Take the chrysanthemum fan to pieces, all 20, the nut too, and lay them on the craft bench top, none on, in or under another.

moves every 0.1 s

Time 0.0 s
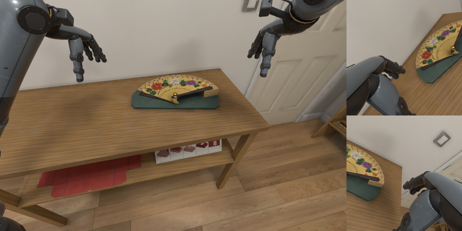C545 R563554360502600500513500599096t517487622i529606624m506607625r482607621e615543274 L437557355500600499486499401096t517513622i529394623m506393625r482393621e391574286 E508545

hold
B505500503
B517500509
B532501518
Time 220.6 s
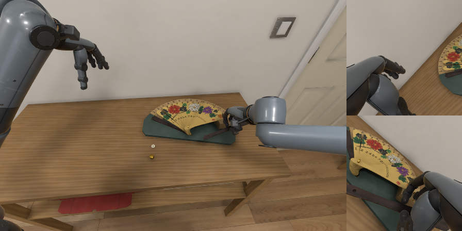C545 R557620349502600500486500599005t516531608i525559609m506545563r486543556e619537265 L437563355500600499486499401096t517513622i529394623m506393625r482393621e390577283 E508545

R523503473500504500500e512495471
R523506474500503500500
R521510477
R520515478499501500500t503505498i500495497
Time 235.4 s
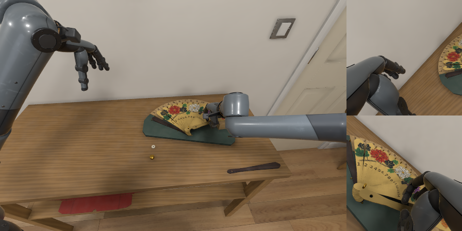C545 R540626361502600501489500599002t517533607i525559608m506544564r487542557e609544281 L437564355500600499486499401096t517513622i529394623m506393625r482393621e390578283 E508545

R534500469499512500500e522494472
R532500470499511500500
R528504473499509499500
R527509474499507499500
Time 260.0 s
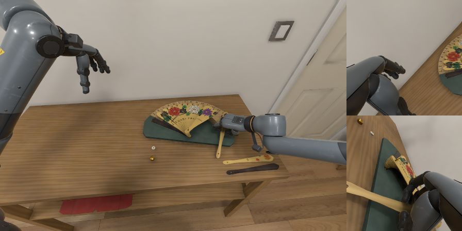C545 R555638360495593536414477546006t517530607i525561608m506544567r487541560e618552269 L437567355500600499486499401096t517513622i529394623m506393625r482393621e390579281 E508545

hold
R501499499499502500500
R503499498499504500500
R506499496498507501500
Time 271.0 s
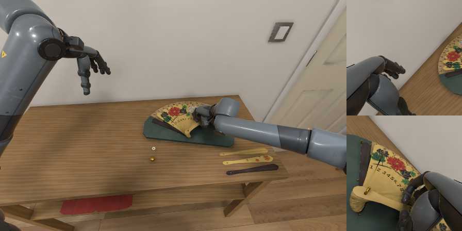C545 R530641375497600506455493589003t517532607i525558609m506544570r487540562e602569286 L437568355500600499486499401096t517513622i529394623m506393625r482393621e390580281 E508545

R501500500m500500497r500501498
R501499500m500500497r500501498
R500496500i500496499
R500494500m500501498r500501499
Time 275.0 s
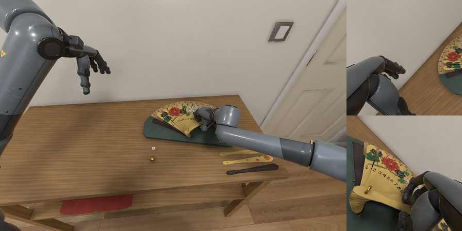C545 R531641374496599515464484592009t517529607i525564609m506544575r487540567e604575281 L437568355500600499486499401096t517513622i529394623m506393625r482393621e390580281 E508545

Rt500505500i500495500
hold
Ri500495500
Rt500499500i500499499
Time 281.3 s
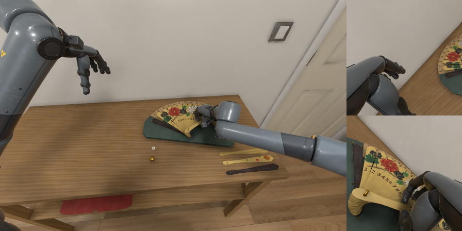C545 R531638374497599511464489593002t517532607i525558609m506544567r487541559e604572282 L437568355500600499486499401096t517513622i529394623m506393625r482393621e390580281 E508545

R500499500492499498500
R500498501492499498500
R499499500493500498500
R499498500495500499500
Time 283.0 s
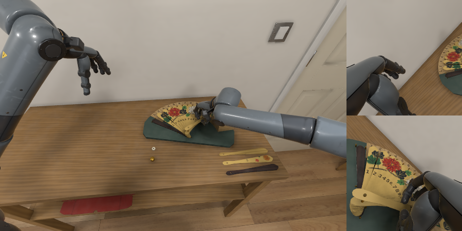C545 R531634374498600495463504593002t517532607i525558609m506544567r487541559e601563287 L437569355500600499486499401096t517513622i529394623m506393625r482393621e390580281 E508545

R500492500
R500493500
R500494500
R500496500
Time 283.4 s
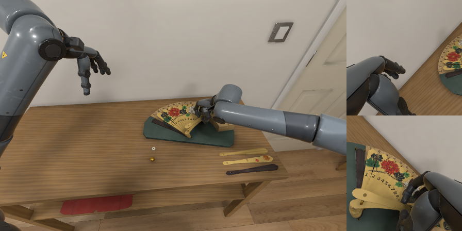C545 R531631374497600495463504593002t517532607i525558609m506544567r487541559e602561287 L437569355500600499486499401096t517513622i529394623m506393625r482393621e390580281 E508545

hold
hold
hold
R499499497500501500500
R498499493500502500500
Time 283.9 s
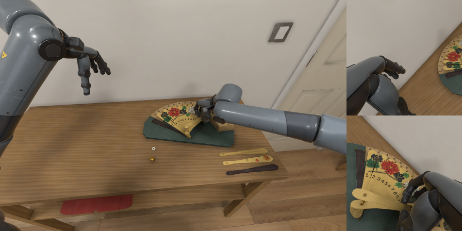C545 R531630373498600495464504593002t517532607i525558609m506544567r487541559e602561287 L437569355500600499486499401096t517513622i529394623m506393625r482393621e390580281 E508545

R497499489500503500500
R495499484500505500500
R493500477499507500500
R492500471499509500500e508502492
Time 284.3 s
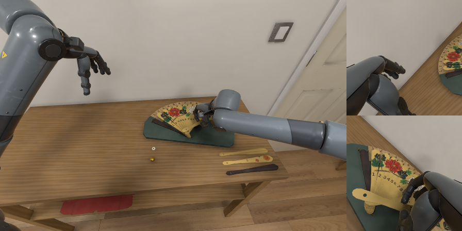C545 R528630365497600495472504596002t517532607i525558609m506544567r487541559e605563285 L437569355500600499486499401096t517513622i529394623m506393625r482393621e390580281 E508545

R491500467500510499500
R490500464499511499500
R489502465499511499500
R490503466499510499500e503506496
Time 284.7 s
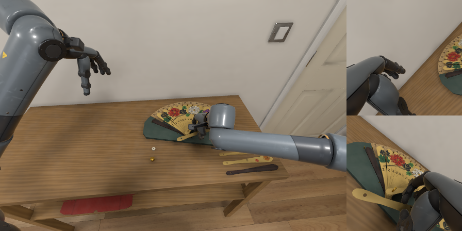C545 R524631350497600495489505599002t517532607i525558609m506544567r487541559e608565281 L437569355500600499486499401096t517513622i529394623m506393625r482393621e390580281 E508545

R490505467499509499500
R491508468499508499500
R491512469499507500500
R491515470499507500500
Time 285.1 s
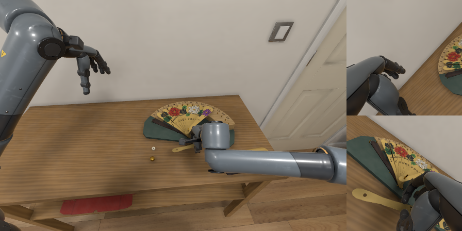C545 R520634336497600495501506600002t517532607i525558609m506544567r487541559e608569279 L437568355500600499486499401096t517513622i529394623m506393625r482393621e390580281 E508545

R491517471499506499500e495514499
R491519472499505499500
R491518473500505500500
R493517475500505500500
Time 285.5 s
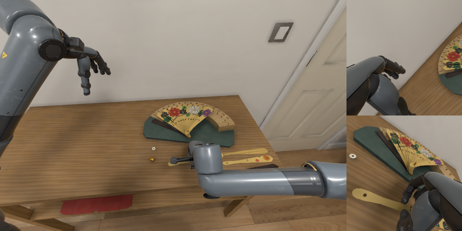C545 R517642324497600494510506599002t517532607i525558609m506544567r487541559e606577278 L437569355500600499486499401096t517513622i529394623m506393625r482393621e390580281 E508545

R494517479499504500500
R495516483499503500500e494511500
R496513488500502499500
R497512492500501499500
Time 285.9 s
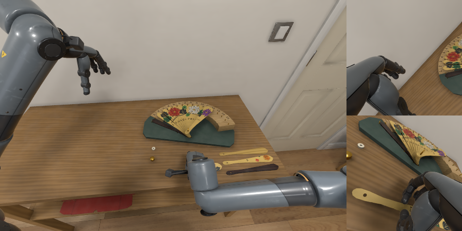C545 R515648317498600494514506599002t517532607i525558609m506544567r487541559e603582278 L437568355500600499486499401096t517513622i529394623m506393625r482393621e390580281 E508545

R498511495
R500509498
R500506500
R500505500
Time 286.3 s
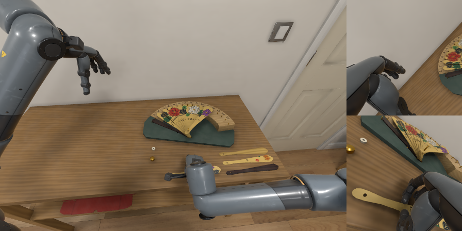C545 R514652317498600494514506599002t517532607i525558609m506544567r487541559e602585277 L437568355500600499486499401096t517513622i529394623m506393625r482393621e390580281 E508545

R500503500
R500502500
hold
hold
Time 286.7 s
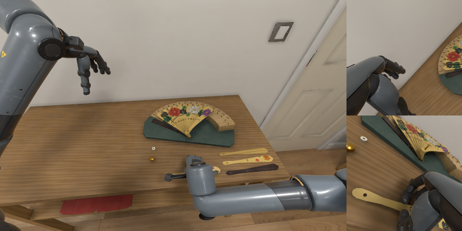C545 R515653317498600494514506599002t517532607i525558609m506544567r487541559e602585277 L437568355500600499486499401096t517513622i529394623m506393625r482393621e390580281 E508545

hold
Rt500502499i500499500
Rt501500500i500499500
Rt500499500i500501500
Rt500498500i500502500
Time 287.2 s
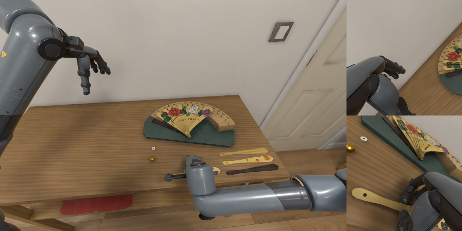C545 R514653317498600494514507599003t517532608i525558609m506544567r487541559e602585277 L437568355500600499486499401096t517513622i529394623m506393625r482393621e390580281 E508545

Rt500497500i500503500
Rt500496500i500505500m500500501r500500501
Rt500498500m500500504r500499504
Rm500500506r500499505
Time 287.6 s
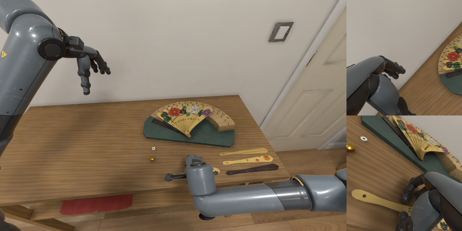C545 R514653317498600494514507599009t517528608i525563609m506544569r487541561e602585277 L437568355500600499486499401096t517513622i529394623m506393625r482393621e390580281 E508545

Rm500500505r500499505
Rm500500503
Rm500500502r500500502
hold
hold
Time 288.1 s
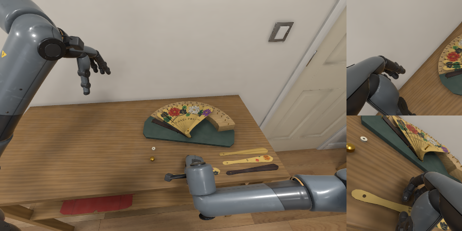C545 R514653317498600494514506599009t517528608i526564609m506544574r487540566e602585277 L437568355500600499486499401096t517513622i529394623m506393625r482393621e390580281 E508545

R500498500
R501495500
R501492500
R501489501
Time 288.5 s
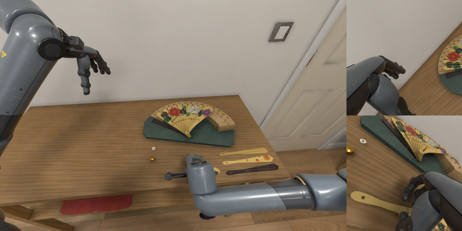C545 R515650317498600494514506599009t517528608i525564609m506544575r487540566e603584277 L437568355500600499486499401096t517513622i529394623m506393625r482393621e390580281 E508545

R502485507501498500500
R503481513502496500500e506484504
R505479521502493501500
R507480528503490501500
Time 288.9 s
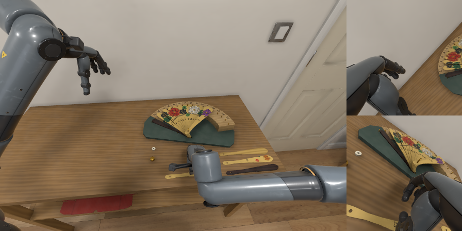C545 R516642324497600496506504600009t517528608i526564609m506544575r487540566e605578278 L437568355500600499486499401096t517513622i529394623m506393625r482393621e390580281 E508545

R508479533504488501500
R509478536504488501500
R510479538504487500500e508476502
R510482538504487500500
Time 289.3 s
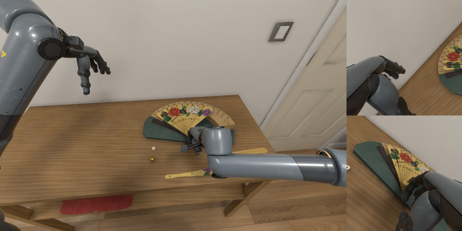C545 R520633340497600502487498599009t517528608i526564609m506544575r487540566e609568278 L437568355500600499486499401096t517513622i529394623m506393625r482393621e390580281 E508545

R510487539505487501500
R511492539505487501500
R511498539505486501500e499490504
R511502541505485501500
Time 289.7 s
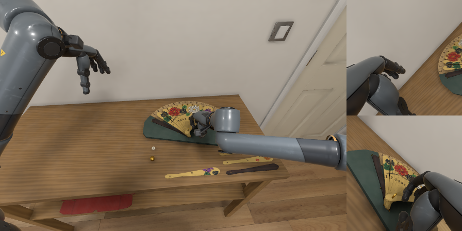C545 R524630357495600508466491594009t517528608i526564609m506544575r487540566e610563280 L437567355500600499486499401096t517513622i529394623m506393625r482393621e390579281 E508545

R511505542505486501500
R510505540505486501500
R509506535504488501500e488491513
R508507530504490501500
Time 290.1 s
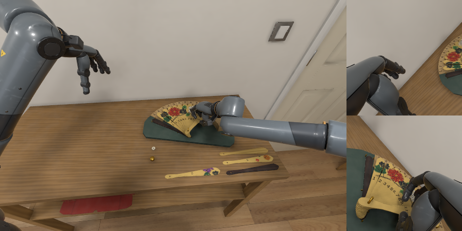C545 R528633374492599513449485584009t517528608i526564609m506544575r487540566e605560284 L437568355500600499486499401096t517513622i529394623m506393625r482393621e390580281 E508545

R506510520503493501500
R503512511502496500500
R501511505
R501511501500500500500
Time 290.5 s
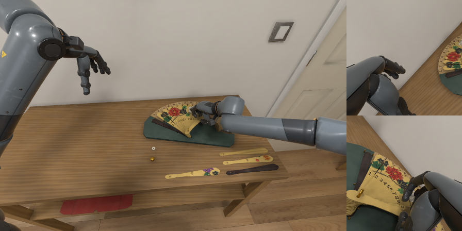C545 R529638378491599515444483581009t517528608i526564609m506544575r487540566e602560288 L437568355500600499486499401096t517513622i529394623m506393625r482393621e390580281 E508545

R500509499
R501507500
R500505500
R500504500
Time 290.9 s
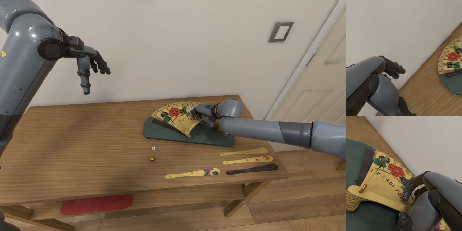C545 R529641378491599514444483581009t517528608i526564609m506544575r487540566e601562288 L437568355500600499486499401096t517513622i529394623m506393625r482393621e390580281 E508545

R500502500
R500501500
hold
hold
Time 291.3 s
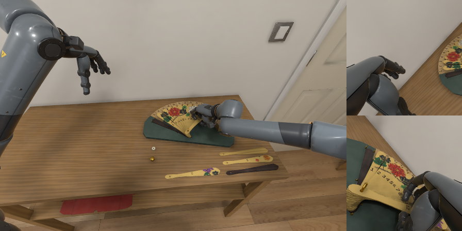C545 R530641378491599514444483581009t517528608i526564609m506544575r487540566e601563288 L437568355500600499486499401096t517513622i529394623m506393625r482393621e390580281 E508545

hold
hold
hold
hold
hold
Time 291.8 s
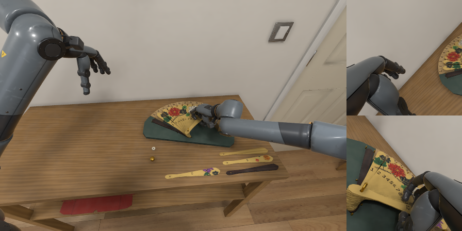C545 R530641378491599514444483581009t517528608i526564609m506544575r487540566e601563288 L437568355500600499486499401096t517513622i529394623m506393625r482393621e390580281 E508545

hold
hold
hold
hold
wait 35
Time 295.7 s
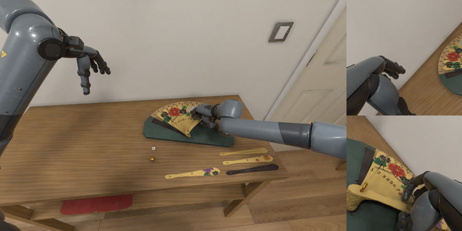C545 R530641378491599514444483581009t517528608i526564609m506544575r487540566e601563288 L437568355500600499486499401096t517513622i529394623m506393625r482393621e390580281 E508545

hold
hold
hold
hold
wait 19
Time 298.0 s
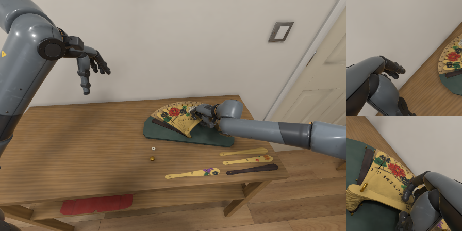C545 R530641378491599514444483581009t517528608i526564609m506544575r487540566e601563288 L437568355500600499486499401096t517513622i529394623m506393625r482393621e390580281 E508545

R499500500497500497500
R499499500495500495500
R499499500497500496500
hold
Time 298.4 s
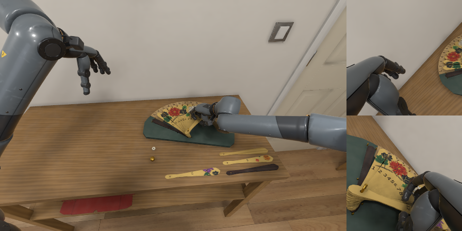C545 R530641378496599510444489582009t517528608i526564609m506544575r487540566e599559290 L437568355500600499486499401096t517513622i529394623m506393625r482393621e390580281 E508545

hold
R501499500
hold
Rt500505500i499495500
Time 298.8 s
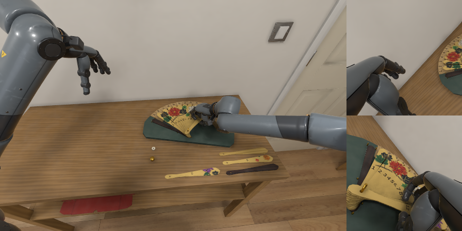C545 R529641378496599510444489582009t517528608i525564609m506544575r487540566e598559291 L437568355500600499486499401096t517513622i529394623m506393625r482393621e390580281 E508545

hold
Ri499495500
Rt500497500i500499500
Rt501500499i500497498m500500499
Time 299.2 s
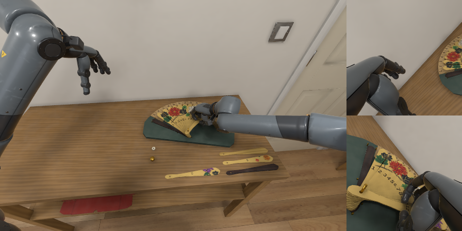C545 R529641378496599510444489582005t517530608i525560610m506544575r487540566e598558291 L437568355500600499486499401096t517513622i529394623m506393625r482393621e390580281 E508545

Rt501502498i500496497m500500497r500500497
Ri500496498
Rt500503499m500500497r500500497
Ri500496498m500500497r500500497
